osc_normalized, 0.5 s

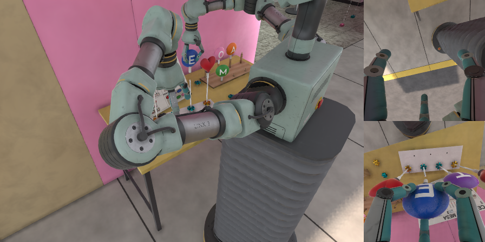R 574 -166 394, 0 3 -100, 86 52 2, 48, tips 0 -29 146, 28 16 147, -30 18 147. L 240 337 544, 0 1 -100, 0 -100 -1, 142, tips 0 82 147, 71 -41 147, -71 -41 147. Base. Camera -166 721 988, 51 -55 -66, -75 -66 -4

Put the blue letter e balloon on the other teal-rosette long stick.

[-0.005, 0.021, -0.110, -0.063, -0.011, 0.000, 0.53, 0.000, 0.000, 0.000, 0.000, 0.000, 0.000, 0.000, 0.000, 0.000, 0.000, 0.000, 0.000, 0.000, 0.000, 0.000, -1.00, 0.000, 0.000, 0.000, 0.000, 0.000, 0.000, 0.000, 0.000, 0.000, 0.000, 0.000, 0.000]
